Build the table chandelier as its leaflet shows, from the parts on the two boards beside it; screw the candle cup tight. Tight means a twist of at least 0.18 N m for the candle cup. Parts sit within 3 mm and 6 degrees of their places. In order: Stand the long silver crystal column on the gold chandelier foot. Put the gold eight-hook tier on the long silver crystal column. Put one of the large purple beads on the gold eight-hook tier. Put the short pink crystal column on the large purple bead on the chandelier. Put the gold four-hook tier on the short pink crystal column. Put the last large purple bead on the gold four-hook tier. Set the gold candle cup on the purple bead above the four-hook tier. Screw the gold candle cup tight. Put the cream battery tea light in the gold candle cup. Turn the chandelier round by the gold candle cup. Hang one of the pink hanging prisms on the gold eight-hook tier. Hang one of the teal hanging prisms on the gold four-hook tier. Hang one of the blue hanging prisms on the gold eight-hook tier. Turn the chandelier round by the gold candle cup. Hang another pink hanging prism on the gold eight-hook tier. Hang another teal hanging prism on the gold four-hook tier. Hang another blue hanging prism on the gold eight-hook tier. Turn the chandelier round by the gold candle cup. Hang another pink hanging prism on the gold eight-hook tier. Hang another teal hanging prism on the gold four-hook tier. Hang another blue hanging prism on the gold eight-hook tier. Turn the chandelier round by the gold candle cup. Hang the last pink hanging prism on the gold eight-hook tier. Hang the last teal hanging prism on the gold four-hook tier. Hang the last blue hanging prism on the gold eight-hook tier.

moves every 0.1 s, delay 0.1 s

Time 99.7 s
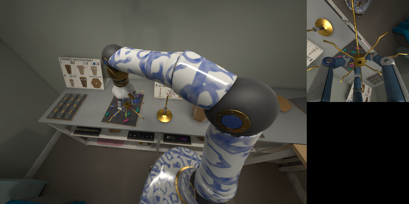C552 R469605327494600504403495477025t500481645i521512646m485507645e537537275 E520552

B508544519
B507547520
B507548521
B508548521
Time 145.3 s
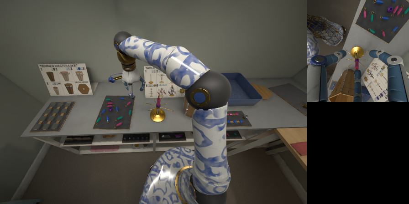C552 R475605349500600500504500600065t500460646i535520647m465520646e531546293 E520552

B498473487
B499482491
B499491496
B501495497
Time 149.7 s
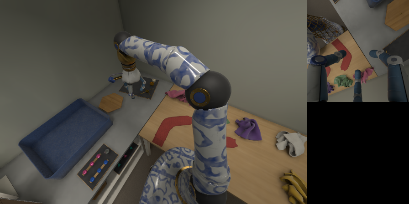C552 R475605349500600500504500600065t500460646i535521647m465520646e533546290 E520552

B547500481
B546500481
B546499481
B544499482
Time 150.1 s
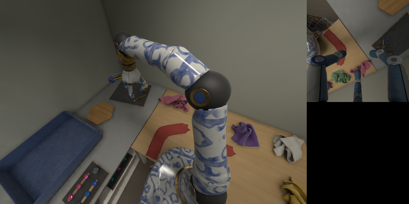C552 R475605348500600500504500600065t500460646i535521647m465520646e533546290 E520552

B541499483
B538499484
B536500486
B533500487
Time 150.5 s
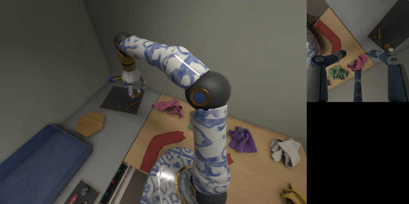C552 R475605349500600500504500600065t500460646i535521647m465520646e533546290 E520552

B529500488
B525500489
B522500491
B517500493
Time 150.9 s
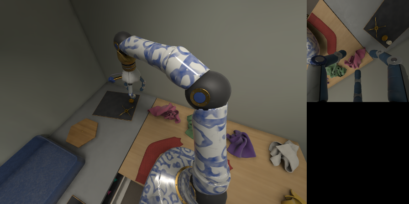C552 R475605348500600500504500600065t500460646i535521647m465520646e533546291 E520552

B512500495
B507500497
hold
hold
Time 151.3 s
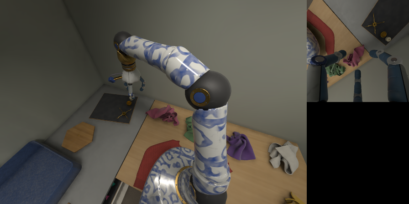C552 R475605348500600500504500600065t500460646i535521647m465520646e534546292 E520552

hold
R498505501500501500500
R494513503500503500500
R488524505500507500500
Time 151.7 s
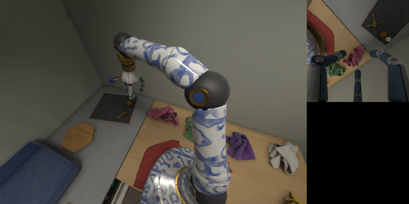C552 R475607349500600500506500600065t500460646i535521647m465520646e534547293 E520552

R483534507500510500500
R480543509500511500500
R477548510501513500500
R476550510501514500500
